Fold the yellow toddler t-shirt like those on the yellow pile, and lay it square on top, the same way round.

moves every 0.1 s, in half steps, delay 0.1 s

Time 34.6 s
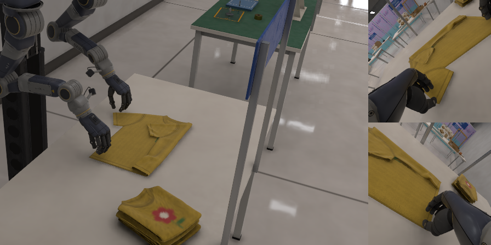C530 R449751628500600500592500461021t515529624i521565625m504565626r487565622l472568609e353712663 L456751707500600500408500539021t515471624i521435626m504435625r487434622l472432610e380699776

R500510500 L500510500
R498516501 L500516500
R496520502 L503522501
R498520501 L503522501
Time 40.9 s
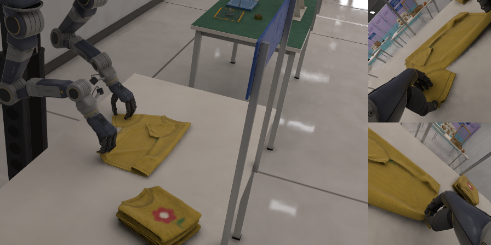C530 R455749625496600502592505461000t515543622i522555625m504554624r487551622l472553609e362717658 L461757702500600500408500539036t515479625i521428625m504428625r487427622l472425609e385705771

L504504498t500493500i500504500m500505500r500505500l500506500
L504504500r500505500
L504504500i500504500m500503500r500504500l501503500
Lt501495499i500502500r500506500l501505500
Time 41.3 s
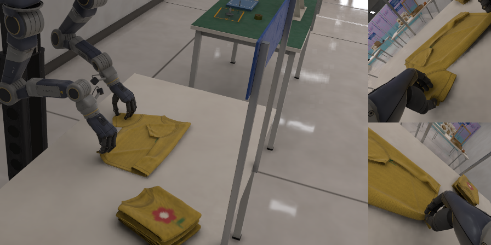C530 R455749625495600502592505461000t515543622i522555625m504554624r487551622l472553609e362717658 L462757701500600500408500539025t515473625i521433625m504433625r487432622l472431609e386705771

Lt502484496i499507499m500504499
Lt503476492i499511497m501506498r500505500l500504500
Lt502483494i500509497
Lt500495498i500504499m500503500r500503500l500503500
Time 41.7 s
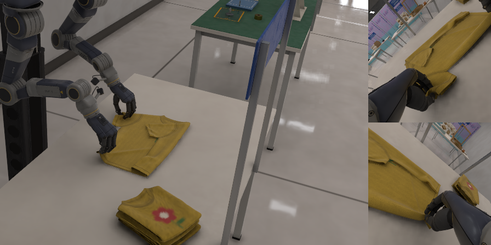C530 R455749625495600502592505461000t515543622i522555625m504554624r487551622l472553609e362717658 L462757701500600500408500539002t517456620i520440623m504439623r487438622l473436609e386706771

Lt499503502i500500501
Lt499506502i500499501m500499501r500502500
Lt499506503m500499501r500502500l500502500
Lt499505502m500500501r500502500l500502500
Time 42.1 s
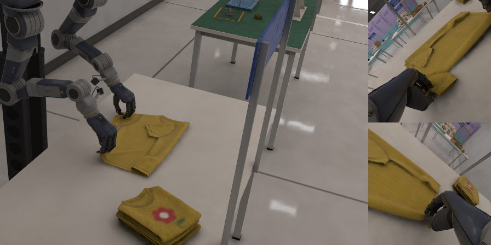C530 R455749625495600502592505461000t515543622i522555625m504554624r487551622l472553609e362717658 L462757701500600500408500539006t516461622i521440624m504439624r487441622l473439609e386706771

Lt500504502i500498501m500500501
Lt500503501r500501500
Lt500502501i500499501r500501500l500501500
L500502500t501493498i500504500m500502500
L502502499t502483494i500509498m500505499r500501500l500501500
L504504498t503476489i500513495m500507497r500502500l500502500
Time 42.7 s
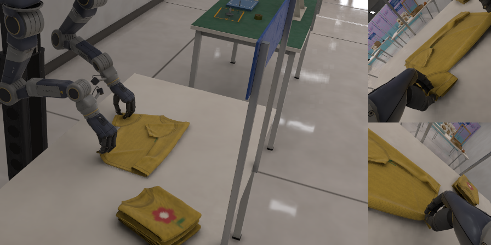C530 R455749625495600502592505461000t515543622i522555625m504554624r487551622l472553609e362717658 L462757701500600500408500539002t516459622i521443624m504441624r487443622l472441609e386706770

L504502498t502480491m500507498
L502502499i499511496r500502500l500502500
L504502500
Lt502481491m500504498r500502500l500502500
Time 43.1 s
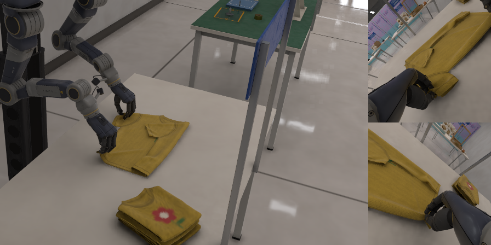C530 R455749625495600502592505461000t515543622i522555625m504554624r487551622l472553609e362717658 L463757701500600500408500539000t516456622i521442624m504445624r487445622l472443609e387706770

Li499513495m500505498
hold
Li499514495r500501500l500501500
Lt502480491
L500490500
R502500499 L504476500m501505498r500501500l500501500
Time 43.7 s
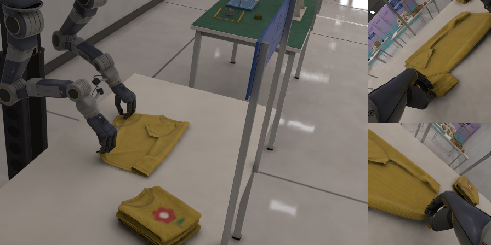C530 R455749625495600502592505461000t515543622i522555625m504554624r487551622l472553609e362717658 L464756701500600500408500539000t516456622i520442625m503445624r487447622l472445609e387707770

R504498498 L510462497i500515494
R505496497 L513454496t503480490
R505496497 L522450491
R505498497 L530452488502500504500t502480490
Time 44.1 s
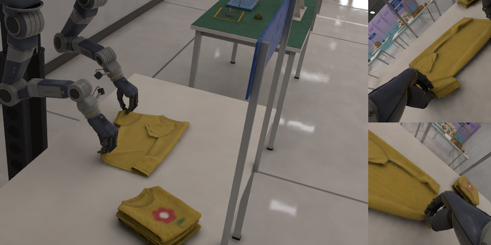C530 R456749625495600502592505461000t515543622i522555625m504554624r487551622l472553609e364717657 L467747699500600500408500539000t516456622i522442625m504445624r487448622l472446609e391710767

R505498497 L536456487503500505500
R505498497 L540462487503500505500
R504498498 L539470488
R502498499 L532480489501500502500
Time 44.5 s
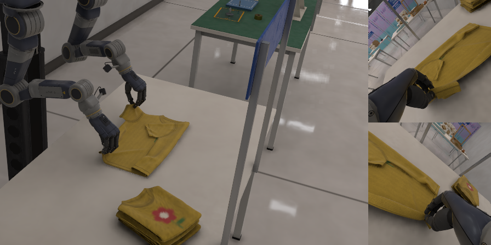C530 R458748624495600502592505461000t515543622i522555625m504554624r487551622l472553609e365717656 L476738696496600502408496539000t516456622i522442625m504445624r487448622l472446609e403716758

R500498500 L519488493501500502500
hold
hold
hold
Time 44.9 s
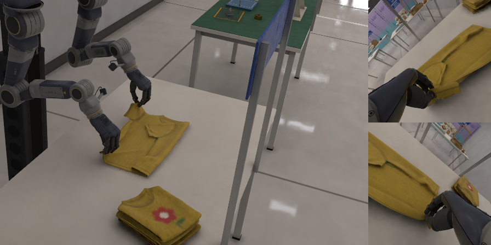C530 R458748624495600502592505461000t515543622i522555625m504554624r487551622l472553609e365718656 L478737695495600502408495539000t516456622i522442625m504445624r487448622l472446609e407717755

R498498501
hold
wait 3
R502498499501500502500 L511498495
R507498497 L524498491501500502500
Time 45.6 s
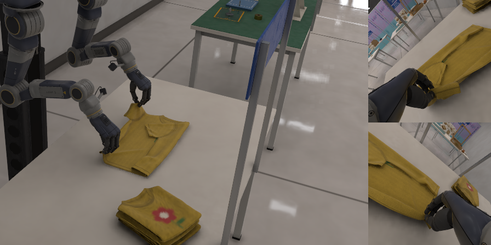C530 R458748624495600502592505461000t515543622i522555625m504554624r487551622l472553609e366718655 L478737695496600502408495539000t516456622i522442625m504445624r487448622l472446609e408718754

R511500495501500502500 L534498488502500504500
R512498492502500504500 L542498486
R514498491 L548498484501500502500
R516500492501500502500 L549500483502500504500
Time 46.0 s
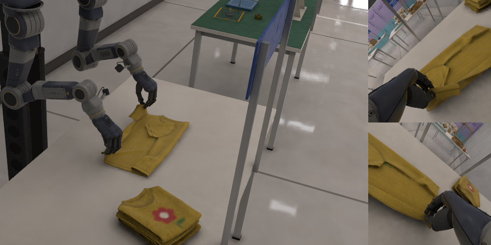C530 R460748622493600503592508461000t515543622i522555625m504554624r487551622l472553609e370719653 L487737692494600503408493539000t516456622i522442625m504445624r487448622l472446609e418719748

R516502492 L551510482
R516504492 L552522484
R514506491 L550530485
R512508492499500498500 L544534485
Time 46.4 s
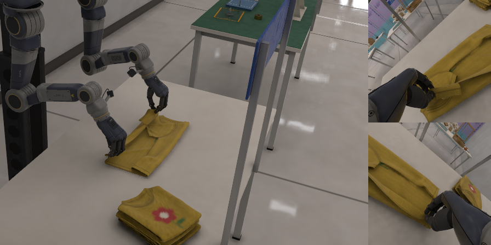C530 R464749620492600504592509461000t515543622i522555625m504554624r487551622l472553609e374719651 L499740688492600504408491539000t516456622i522442625m504446624r487448622l472446609e427719743

R511508495498500496500 L536534487498500496500
R511508495498500496500 L529532491497500495500
R507508497498500496500 L521526492497500495500
R505506497498500496500 L515520495497500495500
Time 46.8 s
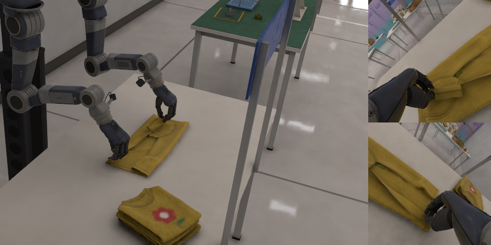C530 R467751619494600503592507461000t515543622i522555625m504554624r487551622l472553609e375719650 L506748685494600503408493539000t516456622i522442625m504446624r487448622l472446609e429719741

L508512498
hold
hold
hold
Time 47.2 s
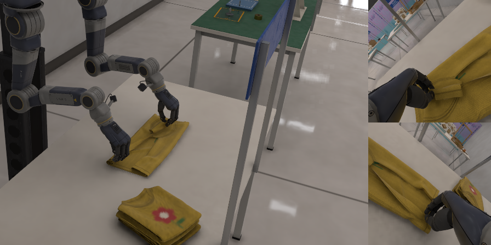C530 R468752618495600502592506461000t515543622i522555625m504554624r487551622l472553609e375719650 L508750684495600502408495539000t516456622i522442625m504446624r487448622l472446609e429719741

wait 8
R500498500498500496500 L499498498498500496500
R502498499497500493500t501509496i499494497m500500499r500503500l499503501 L501498497497500493500t501486493i498510496m500502499r500497500l500497501
R502498499495500489500t500493501i499507500m499510501r500512501l498511501 L501498497497500488500t499505500i499497499m500491501r500491500l499489501
R503498501496500487500t500478502i499518500m500517501r500524501l499520501 L501498497496500487500t499522503i499485501m500486501r500479501l500480501
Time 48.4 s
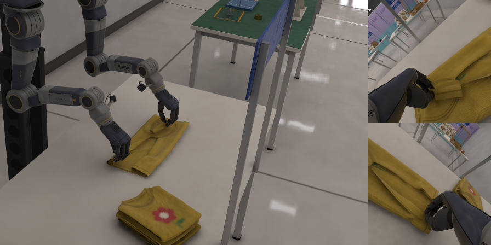C530 R469751618499600501592501461000t515543622i522556625m504555624r487552622l472555610e373719651 L509750683499600501408499539000t516456622i521442625m504445624r487446622l472444609e427719742

R503496501497500488500t500474502i500520500r500519500l501518500 L500498496495500489500t499527503i500482501m500481501r500484500
R503498501497500493500m500514500r501510499l501512499 L500498496497500493500t499524502m500485501
R501498502497500495500r500506499l501508499 L501498497498500496500t500511500r500492499l501492499
L500500500499500498500
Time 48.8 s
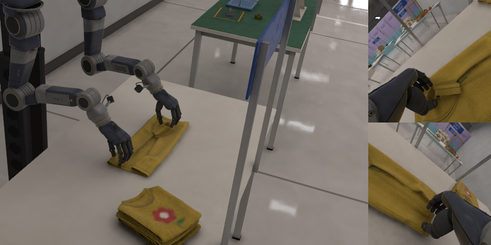C530 R470751618506600498592494461041t515519624i521576625m504574625r488573622l472574610e370719653 L509750682506600498408507539041t515481624i521424626m504426625r487429622l472426610e425719744

Rm500501500 Lm500499500
hold
L498498501
hold
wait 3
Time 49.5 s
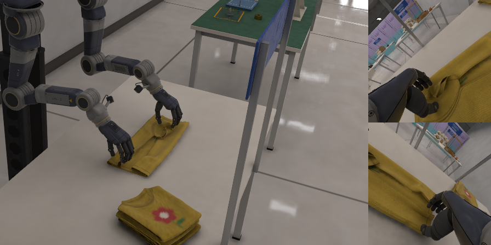C530 R470751618507600497592493461045t515517624i521576625m504576625r487577622l472578609e370719653 L510750682507600498408507539044t515483624i521423626m504424626r487423621l473421609e425719744

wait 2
R500494500500498500500 L496502497497498493500
R500488500501494502500 L495504494495498485500
R498484501501492502500 L495504494494500483500
R499482503500492500500 L497502495494502483500
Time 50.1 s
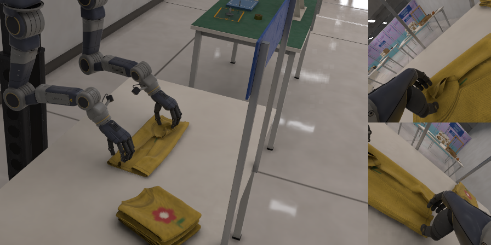C530 R470749618506600498593494465045t515517624i521576625m504576625r487577622l472578609e371719652 L509751681515599494409516538044t515483624i521423626m504424626r487423621l473421609e421720746

R502480504500490500500 L505502493
R504478503501488502500 L515500490498500496500
R504478503501488502500 L525498488
R506478504500486500500 L533498486
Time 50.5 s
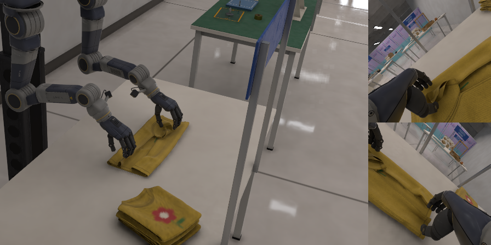C530 R471745619505600499596495473045t515517624i521576625m504576625r487577622l472578609e374719651 L513751679520598492410521538044t515483624i521423626m504424626r487423621l473421609e422720745

R507480505499480503500 L534500488
R507482505499474503500 L532500489
R509482509501472502500 L532498489
R511482510501470502500 L531498490
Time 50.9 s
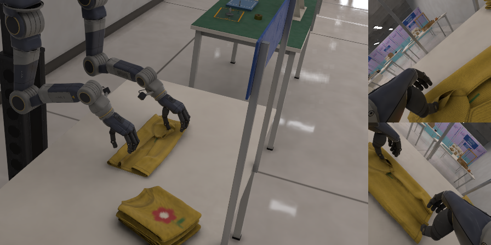C530 R473741620504600499599496491045t515517624i521576625m504576625r487577622l472578609e379720648 L521751675520598492410521538044t515483624i521423626m504424626r487423621l473421609e429719741

R514484511499470503500 L531500490
R516484510499472503500 L529500491
R517486512501474502500 L529500491
R517486512501474502500 L527500491
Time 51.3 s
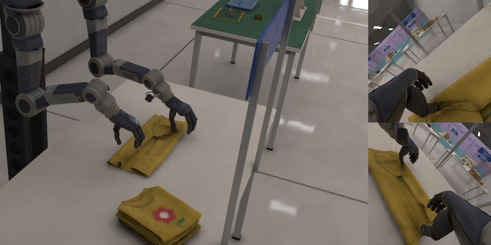C530 R476737622502600500599498513045t515517624i521576625m504576625r487577622l472578609e386719643 L528751673520598493410521538044t515483624i521423626m504424626r487423621l473421609e435718738

R519488511499476503500 L522500496
R519490511499478503500 L519498498
R518494514501480502500 L518490500502500504500
R515496513500484500500 L516482501503500507500
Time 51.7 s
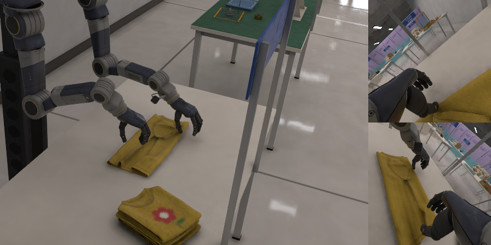C530 R481736624500600500595500530045t515517624i521576625m504576625r487577622l472578609e393718639 L533751672518598493410520538044t515483624i521423626m504424626r487423621l473421609e440717736

R511496510500486500500 L512472503502500508500
R510496506500488500500 L509466505502500508500
L504476505
R499498503
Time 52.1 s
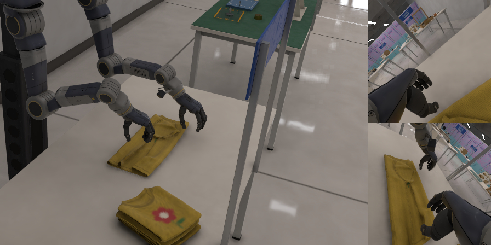C530 R483735625500600500593500538045t515517624i521576625m504576625r487577622l472578609e396717637 L535745672513599495409514538044t515483624i521423626m504424626r487423621l473421609e444715733

hold
R498498501500500500500
R500500500
R506500499500496500500 L493498508501506502500
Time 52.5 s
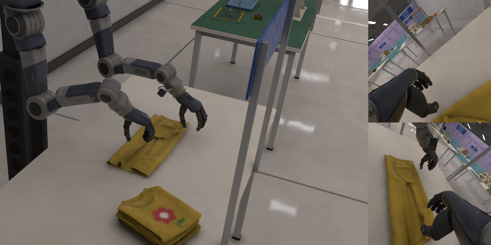C530 R483735626500600500593500538045t515517624i521576625m504576625r487577622l472578609e396717637 L535745673513599495409514538044t515483624i521423626m504424626r487423621l473421609e444715733

R513498498500492500500 L487494515501512502500
R518498500500490500500 L483492519500514500500
R521498501500488500500 L479490521503516501500
R524498504500486500500 L476490525503520501500
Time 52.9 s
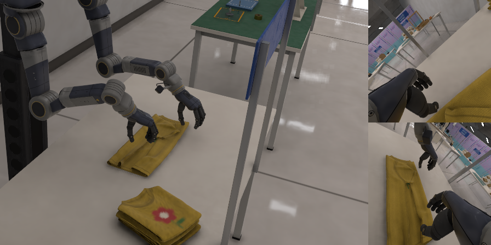C530 R487735625500600500590500544045t515517624i521576625m504576625r487577622l472578609e400716634 L531744676512599495413513548044t515483624i521423626m504424626r487423621l473421609e442716736

R526498508500486500500 L475490526501522502500
R529500510500484500500 L474492528502524504500
R533500513499482498500 L474492528502528504500
R535500518499482498500 L472494529502528504500
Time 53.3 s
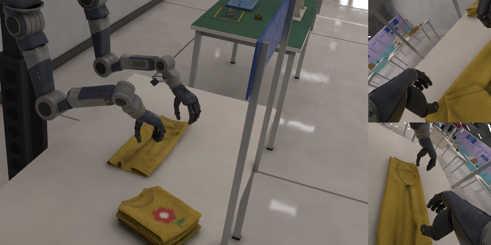C530 R494735627500600500583500555045t515517624i521576625m504576625r487577622l472578609e407713631 L526742682509599494424511564044t515483624i521423626m504424626r487423621l473421609e438717740

R534498526502482499500 L470494530504530503500
R534500530502480499500 L470494530504532503500
R537500535499478498500 L472494529503532505500
R537500540499478498500 L470496525503532505500
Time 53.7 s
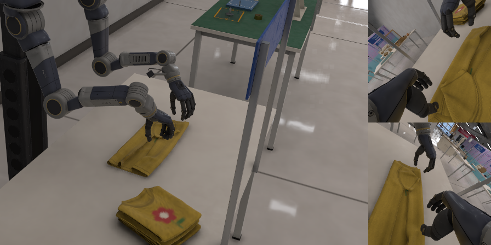C530 R503736633500600500573500568045t515517624i521576625m504576625r487577622l472578609e416708629 L520741689505600495441508580044t515483624i521423626m504424626r487423621l473421609e437718742

R537502544500478500500 L471498523504534503500
R534502548500480500500 L470500521504534503500
R533502555500482500500 L472500520503532501500
R534506561499484498500 L473504517503532501500
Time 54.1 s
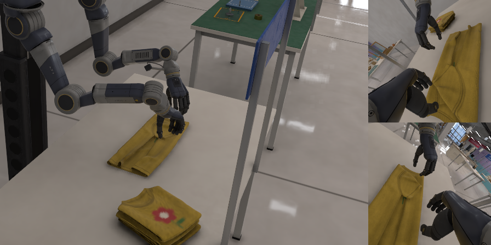C530 R511736644499600500562501579045t515517624i521576625m504576625r487577622l472578609e425703630 L514741694503600496463505593044t515483624i521423626m504424626r487423621l473421609e437718743

R532508567501488497500 L474508515503532501500
R530510572502488499500 L477508513503530501500
R530512576500488500500 L477510513503528501500
R529514579499490498500 L479512512503528501500
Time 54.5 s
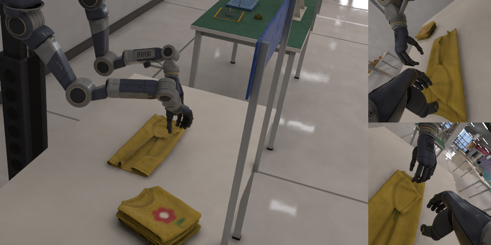C530 R519739660499600500554501584045t515517624i521576625m504576625r487577622l472578609e433697635 L509743697502600497486503599044t515483624i521423626m504424626r487423621l473421609e438718744

R527516578501490497500 L481512511503526501500
R526516576501490497500 L485512510503524501500
R524514573500490500500 L486512507503522501500
R520514568500492500500 L487510506501520502500
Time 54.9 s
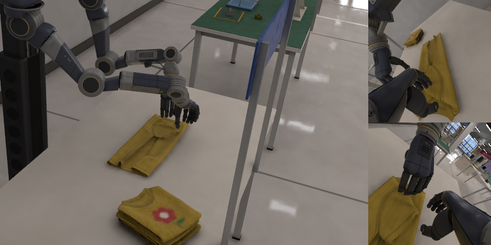C530 R526743677499600500547501588045t515517624i521576625m504576625r487577622l472578609e441689644 L505746699501600499505501600044t515483624i521423626m504424626r487423621l473421609e439717744

R517512563501494497500 L489508505501518502500
R513510554501494497500 L491508504502514499500
R507506543 L492508502502512499500
R501502524
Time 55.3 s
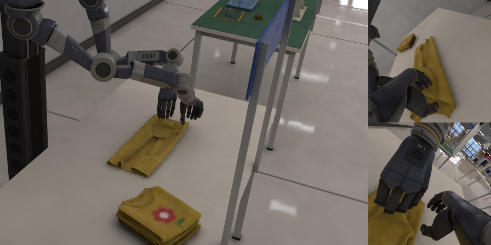C530 R530746689500600500543500590045t515517624i521576625m504576625r487577622l472578609e448678652 L504749700500600500517500599044t515483624i521423626m504424626r487423621l473421609e441717744

R497498508502498499500 L497500499500502500500
L497498499
hold
hold
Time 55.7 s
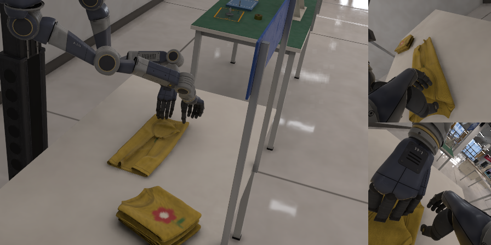C530 R530746690500600501542500591045t515517624i521576625m504576625r487577622l472578609e449675654 L504749700500600499518500598044t515483624i521423626m504424626r487423621l473421609e441717744

hold
R494498496 L497498499
hold
L496498497
hold
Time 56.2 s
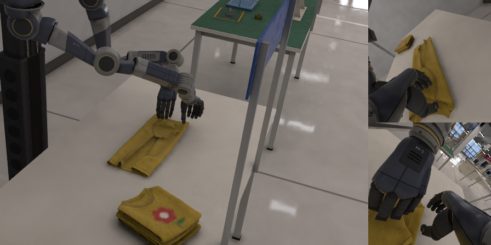C530 R530746690500600500542500591045t515517624i521576625m504576625r487577622l472578609e449675653 L504749700500600499517500598044t515483624i521423626m504424626r487423621l473421609e441717744

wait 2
R495496498
Re498512496 L497498499e504508500
Re497528493 L497496499e509516500
Re496540491 Le512524501
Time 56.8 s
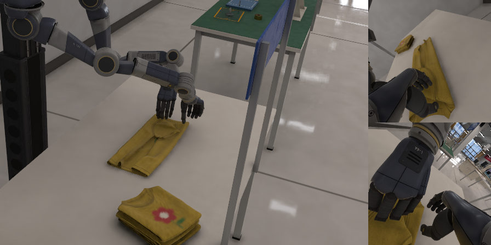C530 R530746690500600500542500591045t515517624i521576625m504576625r487577622l472578609e448679653 L503749700500600499517500598044t515483624i521423626m504424626r487423621l473421609e441719744

Re496542491 Le513528500
Re498540492 Le517530498
Re501538493 Le517532498
Re502534495 L497498499e517530498
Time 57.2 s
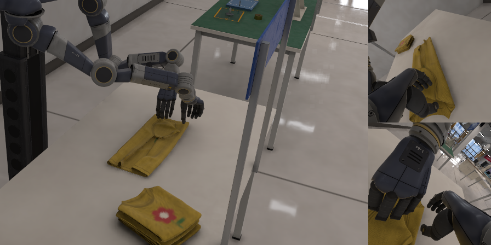C530 R530746690500600500542500591045t515517624i521576625m504576625r487577622l472578609e447689651 L504748700500600500517500598044t515483624i521423626m504424626r487423621l473421609e444725744

Re503526496 Le515526499
R497498499e504518498 L497500499e513520498
hold
hold
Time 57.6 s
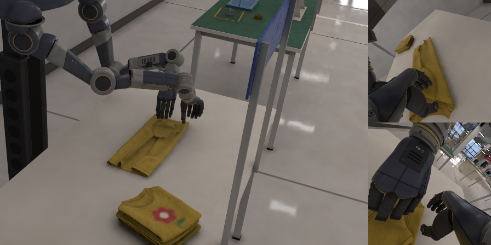C530 R530746690500600500542500591045t515517624i521576625m504576625r487577622l472578609e447694650 L503749700500600499517500598044t515483624i521423626m504424626r487423621l473421609e446730744

hold
hold
R490504503 L497514499
R482510504 L497524499
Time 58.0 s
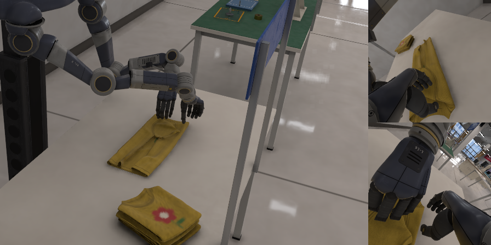C530 R530746690500600500542500591045t515517624i521576625m504576625r487577622l472578609e446695650 L504749700500600499517501598044t515483624i521423626m504424626r487423621l473421609e445730744

R480514505 L495524498
R481514507 L493518499
R479516508 L487510502
R478518509 L484504503
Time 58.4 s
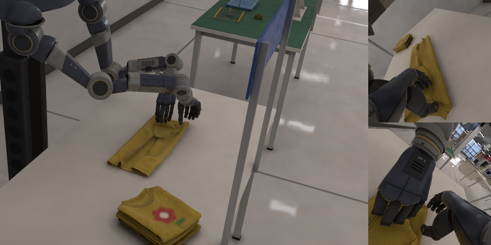C530 R526749691500600500542500591045t515517624i521576625m504576625r487577622l472578609e443700649 L503754700500600500518500598044t515483624i521423626m504424626r487423621l473421609e443731744

R479518508 L482502504
R481518507 L482504504
R490514503 L488506503
R499508498 L492510502
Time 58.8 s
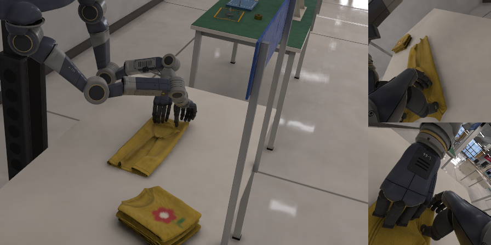C530 R523753693500600500542500591045t515517624i521576625m504576625r487577622l472578609e440704650 L499755701500600499517500598044t515483624i521423626m504424626r487423621l473421609e439732745

R507504497 L494510501
R511504495 L494508501
R509504496 Li500501500
R505506497
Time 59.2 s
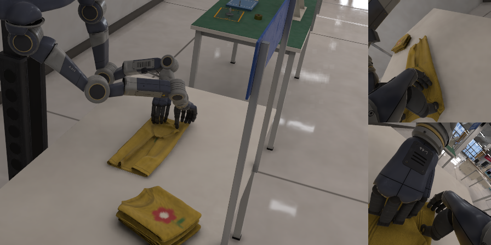C530 R525755692500600500542500591045t515517624i521576625m504576625r487577622l472578609e442701650 L499756702501600499517501598044t515483624i520423626m504424625r487423621l473421609e438732745

R504508498 Li501501499
R501510497
R497508499
R497506499
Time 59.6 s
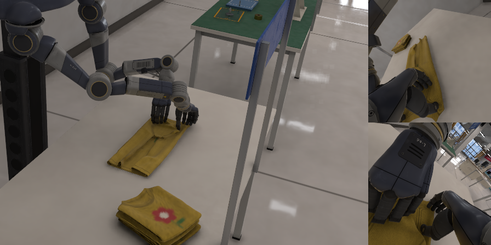C530 R526756692500600501542499591044t516517624i521576625m504576625r487577622l472578609e443700651 L499756702501600499517501599044t515483624i521424625m504424625r487423621l473421609e438732745

R497506499498500501500m500501501 Lm500499500
Rt498501501 L498506501i500500501
hold
Rt498505500i500497500m500497500r500495500l500497500 Lt500496500i500503501m500503501r500504500l500503500
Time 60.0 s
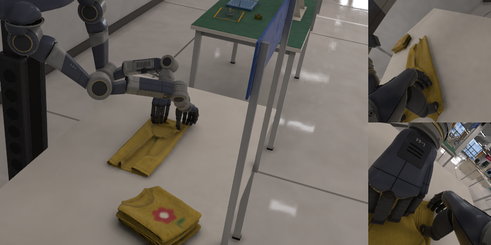C530 R526756692500600500542500591045t516516625i521576625m504575625r487577622l472578609e444699651 L499756702501600499517501598044t515483624i521424625m504424625r487423621l473421609e438732745

Rt499506499i500496500m500496500l500496500 Lt500495500i500505500m500504500r500505500l500504500
Rt499506499m500495500r500494500 Lm500504500l500504500
Rt500505500i500496501m500496501r500496500l501496500 Lt500496500i500506500m500505500r500505500l500504500
Ri500496500m500497500l501496500 Lt500496500l500504500
